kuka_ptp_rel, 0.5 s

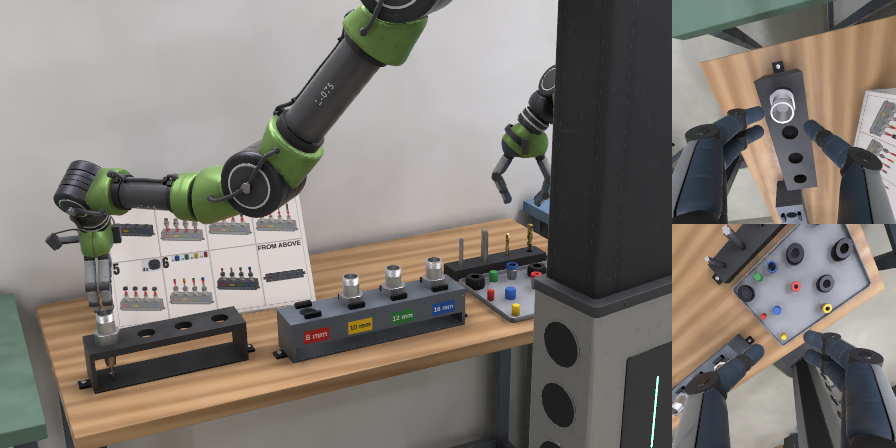R joints 24 -4 115 38 -96 117, 447 -306 1053, 0 0 -100, -66 -75 0, 43, tips 0 -31 146, 12 29 147, -12 29 147. L joints 35 32 55 37 -70 112, 613 522 987, 0 -1 -100, 90 -43 0, 43, tips 0 31 146, 12 -29 147, -12 -29 146. Torso joints 821. Base. Camera -957 954 1690, 81 -47 -35, -51 -86 -3

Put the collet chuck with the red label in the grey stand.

R: PTP_REL {A1 -0.06, A2 0.01, A3 -0.01, A4 -0.03, A5 0.03, A6 0.04}
R: GRIP(43.0)
L: PTP_REL {A1 0.05, A2 0.30, A3 -0.80, A4 0.15, A5 0.36, A6 -0.37}
L: GRIP(42.6)
